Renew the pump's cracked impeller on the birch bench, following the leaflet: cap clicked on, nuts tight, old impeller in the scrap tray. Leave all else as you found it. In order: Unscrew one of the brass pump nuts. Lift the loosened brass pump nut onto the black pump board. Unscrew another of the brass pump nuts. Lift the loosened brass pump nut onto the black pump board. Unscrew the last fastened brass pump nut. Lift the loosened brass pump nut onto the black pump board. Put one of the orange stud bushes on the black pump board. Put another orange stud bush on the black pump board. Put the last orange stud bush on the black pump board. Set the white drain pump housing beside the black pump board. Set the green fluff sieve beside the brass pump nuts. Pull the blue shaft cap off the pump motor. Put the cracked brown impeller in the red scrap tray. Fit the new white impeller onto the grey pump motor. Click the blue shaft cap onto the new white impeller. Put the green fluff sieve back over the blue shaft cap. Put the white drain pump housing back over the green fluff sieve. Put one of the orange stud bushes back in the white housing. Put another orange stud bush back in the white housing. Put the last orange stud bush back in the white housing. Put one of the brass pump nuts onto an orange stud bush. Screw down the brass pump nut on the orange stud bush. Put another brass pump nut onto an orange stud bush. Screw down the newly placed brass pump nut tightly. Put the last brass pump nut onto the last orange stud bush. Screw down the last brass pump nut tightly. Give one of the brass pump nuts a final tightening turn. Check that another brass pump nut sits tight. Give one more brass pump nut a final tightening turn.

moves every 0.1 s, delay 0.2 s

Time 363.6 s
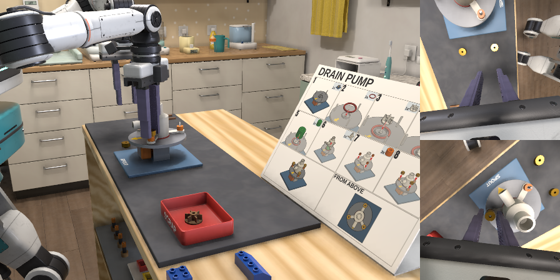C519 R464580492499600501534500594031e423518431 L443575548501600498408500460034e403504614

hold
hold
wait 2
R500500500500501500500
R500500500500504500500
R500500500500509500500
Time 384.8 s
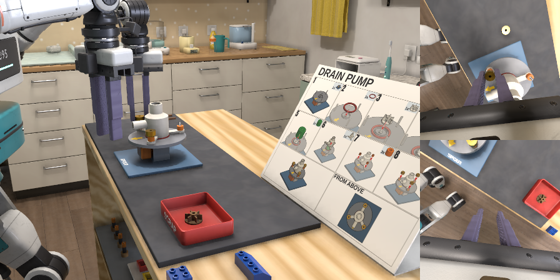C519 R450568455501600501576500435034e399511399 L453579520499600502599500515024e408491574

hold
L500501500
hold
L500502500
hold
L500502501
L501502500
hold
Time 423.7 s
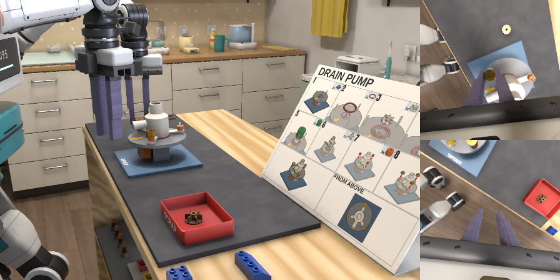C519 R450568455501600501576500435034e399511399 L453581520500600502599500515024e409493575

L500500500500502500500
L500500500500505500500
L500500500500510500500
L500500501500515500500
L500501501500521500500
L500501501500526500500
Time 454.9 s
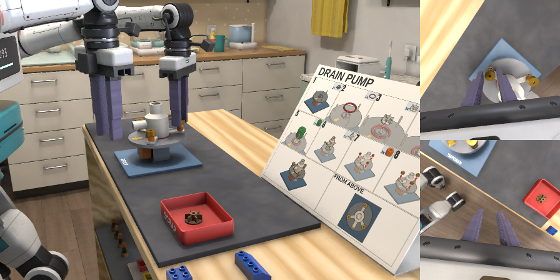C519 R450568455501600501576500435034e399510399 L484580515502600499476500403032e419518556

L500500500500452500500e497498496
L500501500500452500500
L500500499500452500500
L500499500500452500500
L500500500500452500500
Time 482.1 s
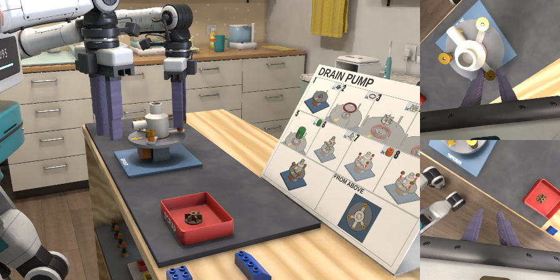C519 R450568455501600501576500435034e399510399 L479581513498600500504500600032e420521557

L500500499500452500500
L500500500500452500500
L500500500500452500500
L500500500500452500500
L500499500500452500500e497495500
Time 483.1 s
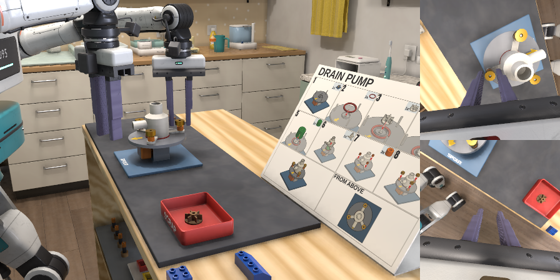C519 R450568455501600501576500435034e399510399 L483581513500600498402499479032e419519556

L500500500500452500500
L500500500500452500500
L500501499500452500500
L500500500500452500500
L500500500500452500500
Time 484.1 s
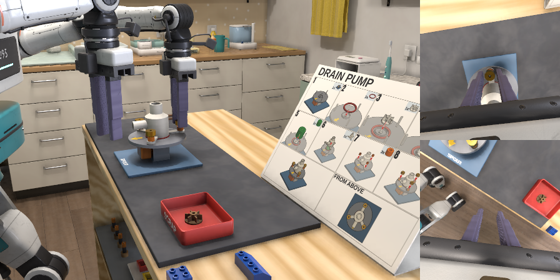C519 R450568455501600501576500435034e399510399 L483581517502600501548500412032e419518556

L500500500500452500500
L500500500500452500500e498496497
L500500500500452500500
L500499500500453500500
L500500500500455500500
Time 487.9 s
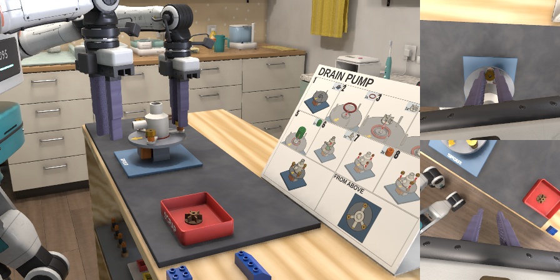C519 R450568455501600501576500435034e399511399 L483581517502600501549500413022e419518556

L500499500500542500500
L500499500500541500500
L500499500500539500500
L501499500500537500500
L501499500500533500500
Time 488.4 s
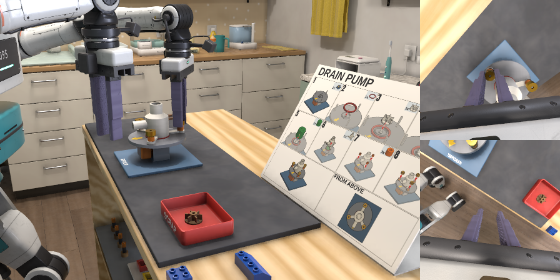C519 R450568455501600501576500435034e399511399 L484581515502600499471500404022e419519556

L500499500500528500500
L500499500500522500500
L500499500500517500500
L500500500499512500500
L500500500499507500500
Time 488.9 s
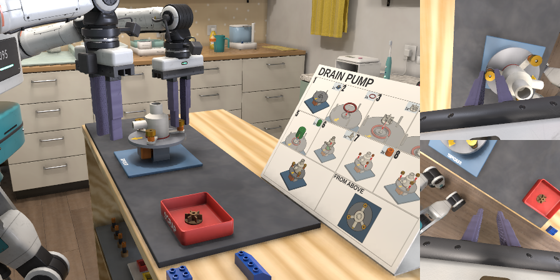C519 R450568455501600501576500435034e399511399 L484581514501600499424500436022e419519556

L500500500500503500500
hold
hold
L500500500500505500500
L500500500500511500500
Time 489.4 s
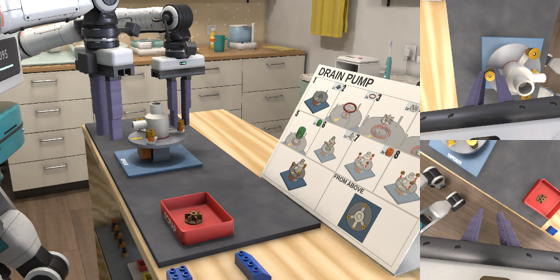C519 R450568455501600501576500435034e399511399 L484581513501600498416500445022e419519557

L500500500500517500500
L500500500500521500500
L500500500500524500500
L500499500500525500500
L500499500500523500500
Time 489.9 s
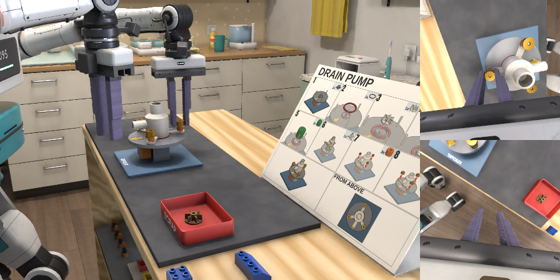C519 R450568455501600501576500435034e399511399 L483581513500600498404500471022e420520557

L500499499500521500500
L500499499500517500500
L500499499500512500500
L500499499500507500500
hold
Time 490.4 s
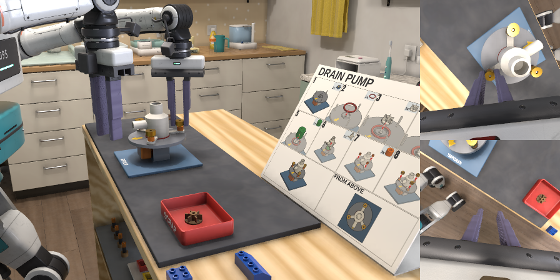C519 R450568455501600501576500435034e399511399 L483581512499600498400500508022e420520557

hold
L500499499500504500500
L501499499500509500500
L501499499500515500500
L501499499500519500500
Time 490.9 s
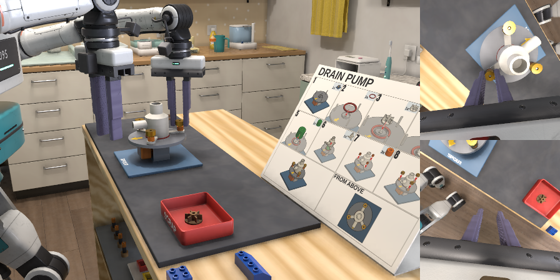C519 R450568455501600501576500435034e399511399 L482581512499600498401500516022e420520556

L500499500499521500500
L500500500499522500500e500495503
L500500500500521500500
L500500500500519499500
L500499500500516500500
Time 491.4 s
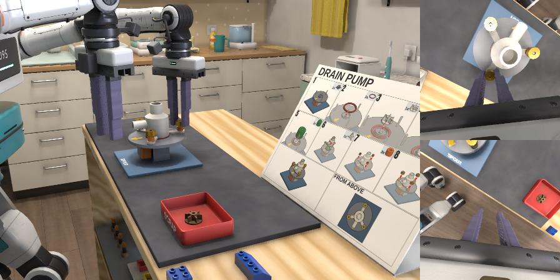C519 R450568455501600501576500435034e399511399 L481581512498600498413500550022e420520557

L500499500500511500500
L500499500500506500500
L500499500500503500500
hold
hold
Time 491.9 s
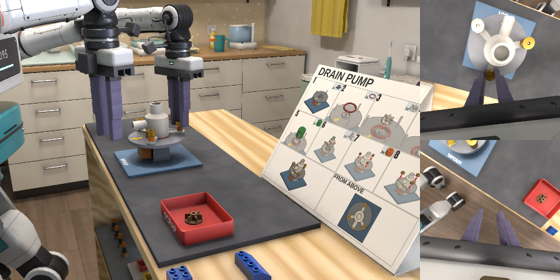C519 R450568455501600501576500435034e399511399 L481581512498600498425500566022e420519557

hold
hold
hold
hold
L500498500500501500514
L500498500500501500510
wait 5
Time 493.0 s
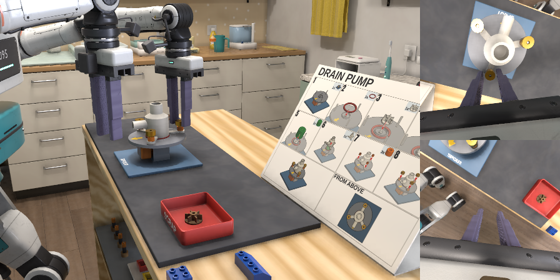C519 R450568455501600501576500435034e399511399 L481581512498600498425500567032e419519557

L499498500
L499495500500499500500
L500491500
L500487500500498500500
L500483501500497500500
L497484504500495500500
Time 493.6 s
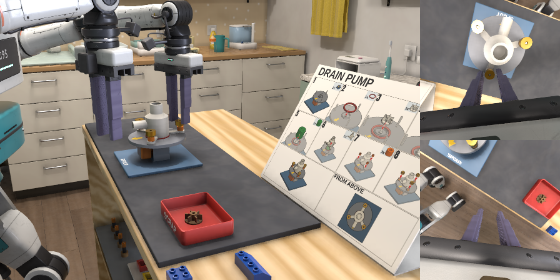C519 R450568455501600501576500435034e399511399 L481578512498600498425500566032e419518556

L493488511500493500500
L490492517500491500500
L488496519500489500500
L486499518500489500500
L484499517500488501500
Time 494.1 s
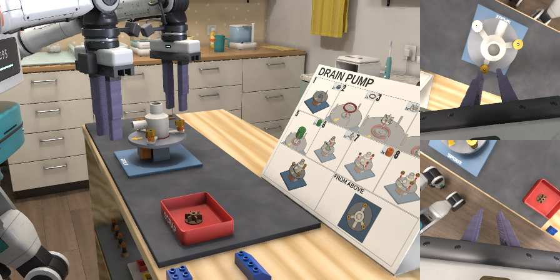C519 R450568455501600501576501435034e399511399 L478571516499600498418500557032e419513564

L481499513500487501500
L478499507500487501500
L477499501500487500500
L477499497500487500500
L478500493500488501500
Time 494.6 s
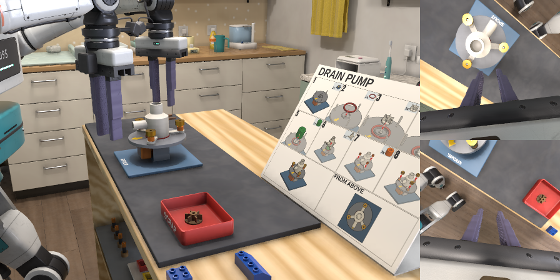C519 R450568455501600501576501435034e399511399 L469571524499600498407500536032e417507581

L480501489500488501500
L482504486500489501500
L485507484500491501500
L490511487500494500500
L496515493500497500500
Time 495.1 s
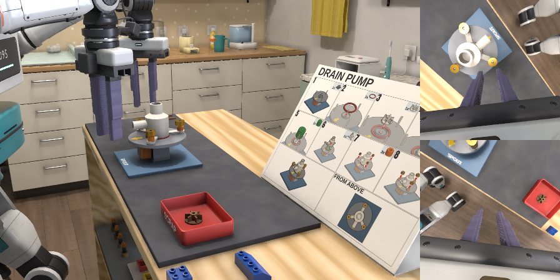C519 R450568455501600501576501435034e399511399 L458571520500600498401500513032e415503584

L499517497
L500515499
L500510500
L500506500
L500504500
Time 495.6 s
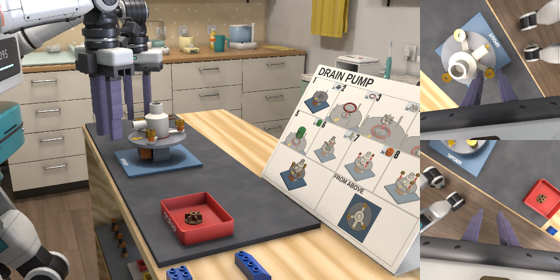C519 R450568455501600501576500435034e399511399 L456579516500600498400500507032e416505582

hold
hold
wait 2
L500500499500500500468
hold
hold
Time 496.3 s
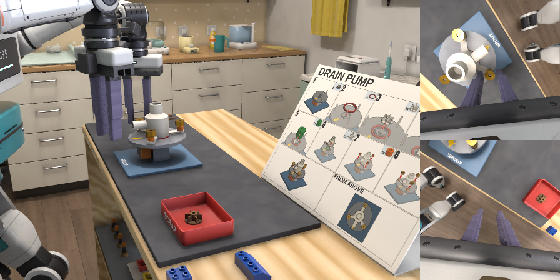C519 R450568455501600501576500435034e399511399 L456581516500600498400500507032e416506582

hold
hold
hold
hold
L500500500500504500500
L500500500500509500500
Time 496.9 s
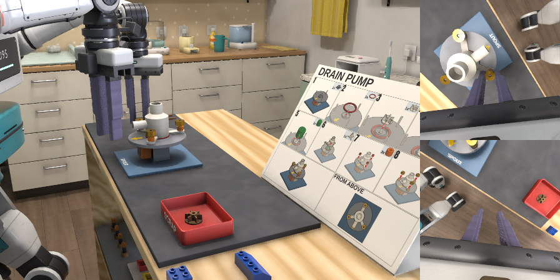C519 R450568455501600501576500435034e399511399 L456581515500600498400500507022e416506582

L500500500500515500500
L500500500500520500500
L500500500500523500500
L500500500500523500500
L500500500500521500500e500501500
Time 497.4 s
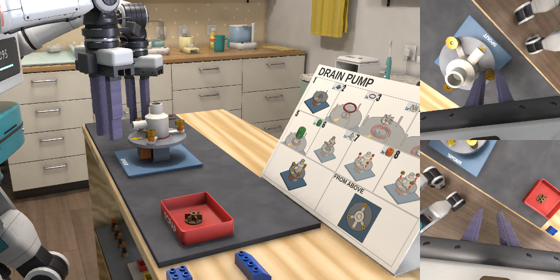C519 R450568455501600501576500435034e399511399 L455581515499600498405500530022e417507583

L500500500500519500500
L500500500500516500500
L500500500500512500500
L500501500500507500500
hold
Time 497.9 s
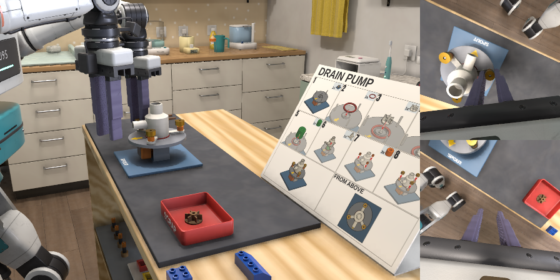C519 R450568455501600501576500435034e399511399 L454581515499600498420500559022e417509583

hold
L500501500500502500514
L500501500500502500510
hold
hold
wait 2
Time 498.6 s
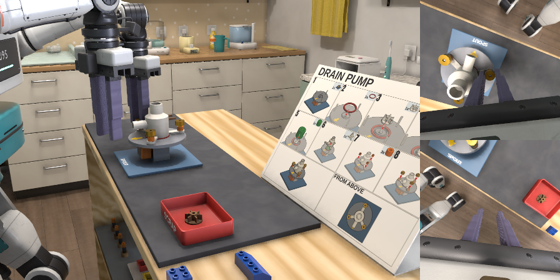C519 R450568455501600501576500435034e399511399 L454581515499600498422500562035e417509583

L500499500
hold
L500499500
L500497500
L500494500
L500491500500499500500
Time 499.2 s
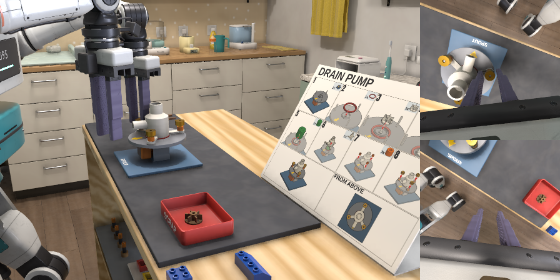C519 R450568455501600501576500435034e399511399 L454581515499600498422500563032e417509583

L500487500
L501483500500498500500
L503484504500496500500
L507488511500494500500
L512493516500492501500
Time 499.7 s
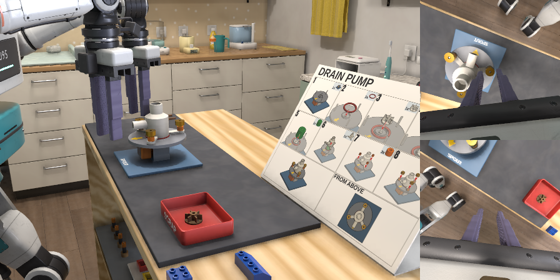C519 R450568455501600501576500435034e399511399 L455574515499600498421500561032e416507583

L516497516500491501500
L519499512500491500500
L521499508500490499500
L522499504500490499500
L523500502500490500500
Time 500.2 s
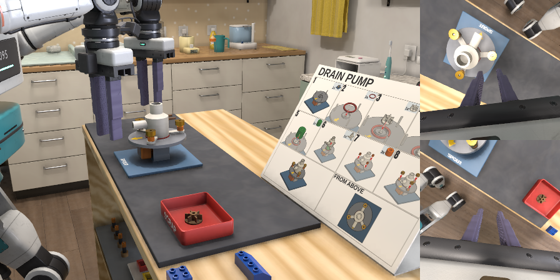C519 R450568455501600501576500435034e399511399 L463571523498600498412500547032e416506584

L522501498500491500500
L521502492501491500500
L518502487501492499500
L515502483500494499500
L513503481500495499500
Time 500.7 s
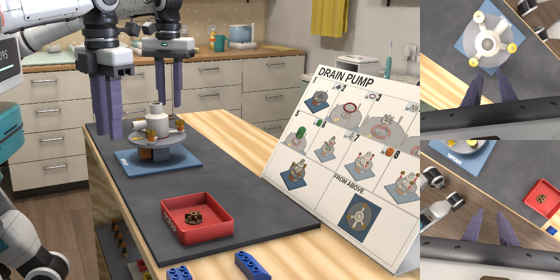C519 R450568455501600501576500435034e399511399 L476571521498600498405499530032e418510574

L512505481500495499500
L509509485500495499500
L505515492
L502517498
L501514500
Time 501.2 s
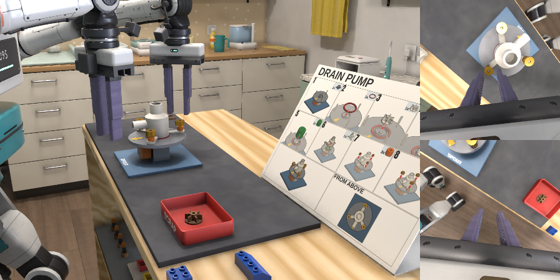C519 R450568455501600501576500435034e399511399 L482574512499600498402500521032e418517555

L501510499
L501507500
hold
L500501500
hold
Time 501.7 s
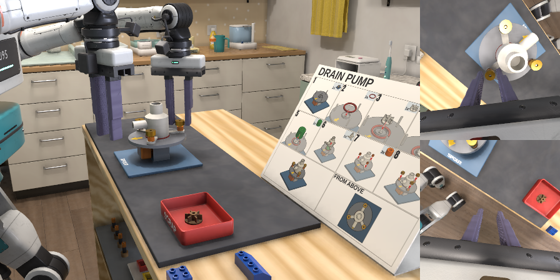C519 R450568455501600501576500435034e399511399 L482581512500600498402500521032e419519557

hold
hold
L500499500500500500468
hold
L500500500
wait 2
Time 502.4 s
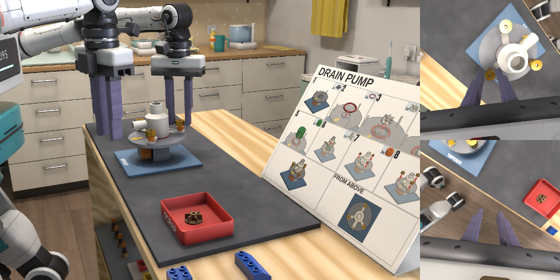C519 R450568455501600501576500435034e399511399 L482581512500600498402500521025e419519557

hold
L500500500500502500500
L500500500500506500500
L500500500500511500500
L500500500500516500500
L500500500500518500500
L500501500500516500500
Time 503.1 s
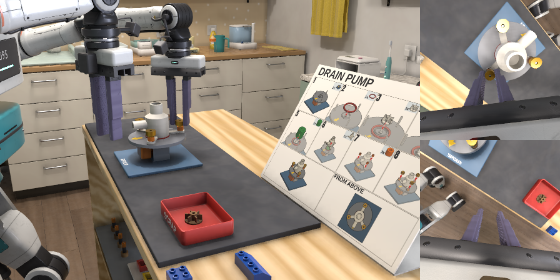C519 R450568455501600501576500435034e399511399 L482581512499600498404500528024e419519557

L500501500500512500500
L500501499500508500500
L500500499500504500500
hold
hold
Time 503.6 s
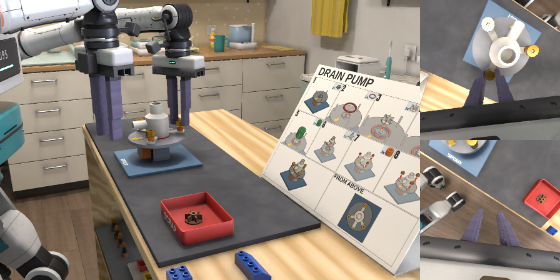C519 R450568455501600501576500435034e399511399 L481581512499600498414500552023e420520557

L500500500500500500500
L500500500500501500500
L500501500500504500500
L500501500500508500500
L500501500500513500500
L500500500500515500500
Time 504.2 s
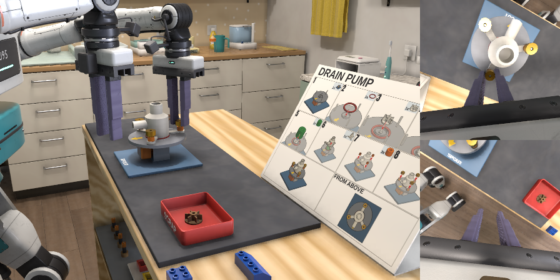C519 R450568455501600501576500435034e399511399 L481581512499600498418500557023e420520557

L500501500500515500500
L500501500500513500500
L500501500500508500500
hold
hold
